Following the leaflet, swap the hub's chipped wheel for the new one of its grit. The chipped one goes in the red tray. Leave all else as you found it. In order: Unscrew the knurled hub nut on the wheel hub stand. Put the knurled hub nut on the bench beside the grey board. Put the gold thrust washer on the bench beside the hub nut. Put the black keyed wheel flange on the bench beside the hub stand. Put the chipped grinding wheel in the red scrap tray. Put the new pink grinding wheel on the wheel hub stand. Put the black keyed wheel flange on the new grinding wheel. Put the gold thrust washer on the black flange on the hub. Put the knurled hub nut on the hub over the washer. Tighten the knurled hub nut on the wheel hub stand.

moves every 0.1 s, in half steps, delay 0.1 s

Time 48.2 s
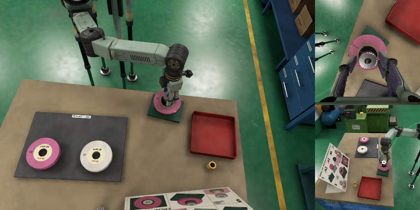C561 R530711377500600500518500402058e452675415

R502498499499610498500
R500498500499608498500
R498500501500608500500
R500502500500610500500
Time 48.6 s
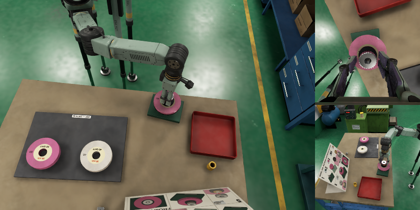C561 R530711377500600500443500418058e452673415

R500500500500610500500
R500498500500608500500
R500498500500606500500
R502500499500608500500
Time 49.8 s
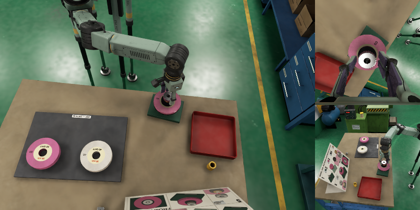C561 R530711377500600500481500598058e452668417

R500498500500552500500
R500500500500524500500
R500500500500508500500
hold
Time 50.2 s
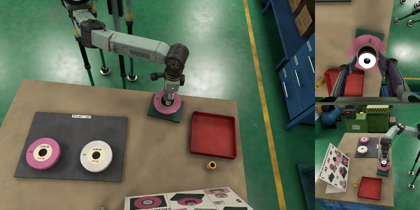C561 R530711377500600500505500600058e452667418

R500500500500500500460
R500500500500498500460
R500500500500498500460
R500500500500500500460
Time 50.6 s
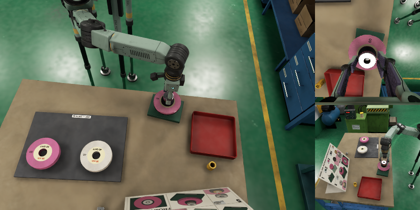C561 R530711377500600500505500600045e452667418

R501502502500500500460
R501502502500500500490
R501502502502500499490
R501502502502500499490
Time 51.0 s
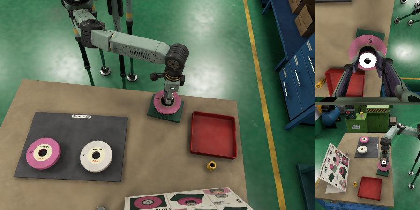C561 R530711376500600500505500600044e452667418

hold
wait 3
R501500502500484500500
R501498504500466500500
R501498504500442500500
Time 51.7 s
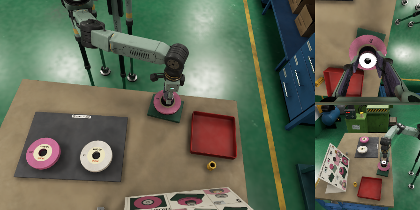C561 R530711376500600500494500600044e452668418

R500498504500422500500
R500498504500412500500
R500498504501408502500
R500498504501410502500
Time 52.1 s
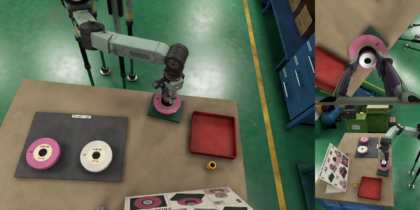C561 R530711377500600500440500580044e452669417

R500498504500410500500
R500498504502412499500
R500498504502410499500
R499498503500410500500
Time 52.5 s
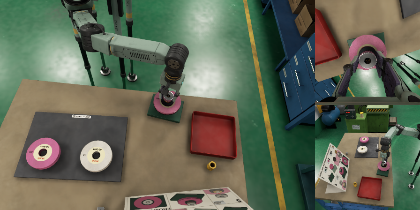C561 R531710377500600500404500527044e452671416

R499498503500410500500
R499498503500410500500
R499498503501412502500
R499498503501410502500
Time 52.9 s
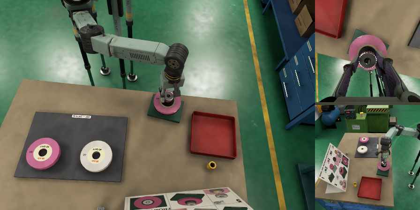C561 R531710377500600500407500464044e452672415

R499498503500412500500
R499498503500410500500
R499498503501410502500
R499500503501412502500
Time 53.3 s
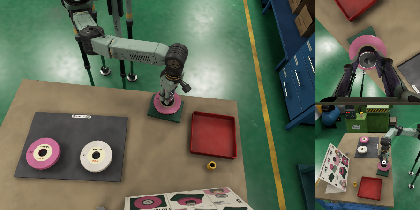C561 R530710377500600500446500416044e452673415

R500500500500410500500
R500500500500410500500
R500498500500414500500
R500498500500430500500
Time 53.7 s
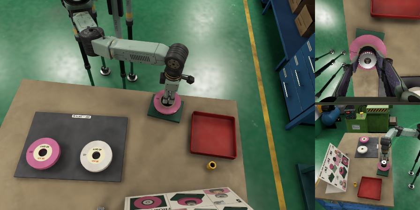C561 R530710377500600500508500400044e452675415

R500496500500454500500
R500496500500476500500
R500498500500492500500
hold
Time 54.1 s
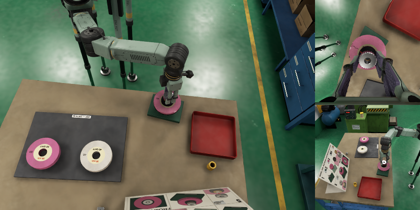C561 R530710377500600500529500404044e453675415

hold
R501492502
R501486502
R498478501
R493472498
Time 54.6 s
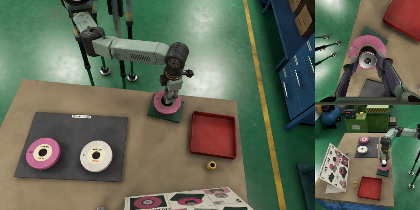C561 R531708377500600500529500404044e453674415

R481474501
R467482502
R447494501
R432502503
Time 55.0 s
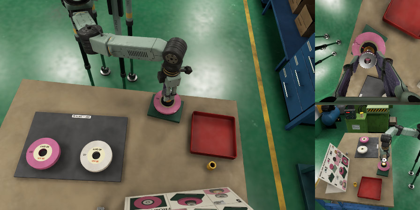C561 R526704377500600500529500404044e446672413

R427508505
R425510506
R424510504
R423512502
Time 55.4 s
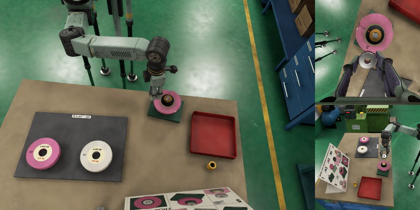C561 R510706378500600499529499404044e428672410

R426512503
R426512503
R426510503
R426508503
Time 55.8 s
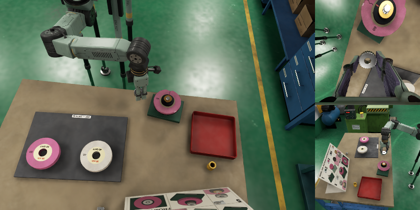C561 R495708379500600500529499404044e411673410

R429510504
R431514505
R437522503
R445528502
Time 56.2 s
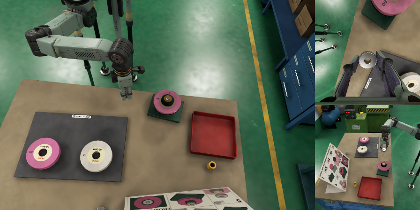C561 R482711379500600500529499404044e400674411

R456534502
R464538501
R477542501
R483544500
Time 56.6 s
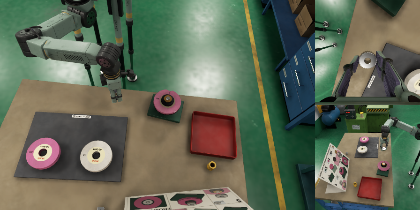C561 R471719380500600500529500404044e389679413

R489544500
R494542500
R497542499
R500540500
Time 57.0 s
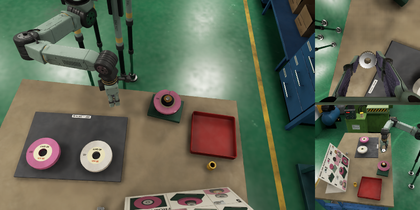C561 R469728380500600500529500404044e386684412

R500534500
R500528500
R499524503
R498518501
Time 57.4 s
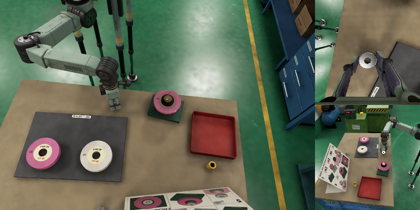C561 R469736380500600500529500404044e385687412

R500512500
R502508499
hold
hold
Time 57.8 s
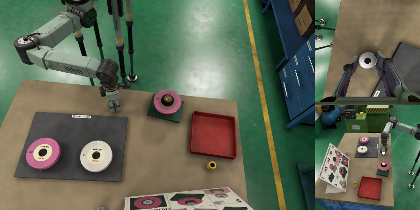C561 R469738380500600500529500404044e385688412

R503504501500500500515
R503504501500500500512
hold
hold
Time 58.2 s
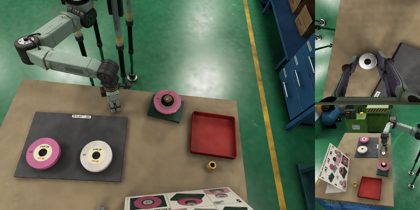C561 R469738380500600500529500404056e385688412

hold
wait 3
R499496498
R499490498
R500480500
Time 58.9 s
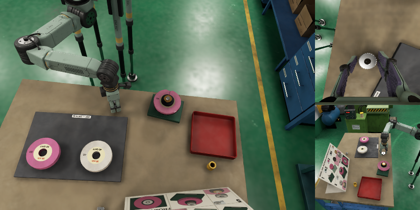C561 R469737380500600500529500404056e385687412

R500470500
R500458500
R500450500
R503442501
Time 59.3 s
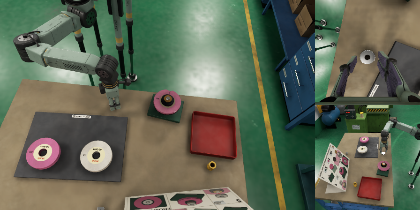C561 R469729380500600500529500404056e386683412

R506436500
R512440498
R518446497
R525452499
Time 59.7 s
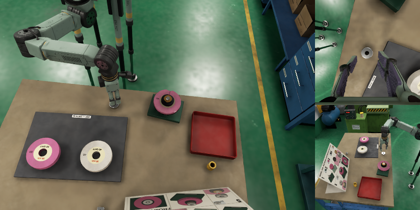C561 R471718380500600500529500404056e389679413

R532458498
R540466499
R549472498
R555480498
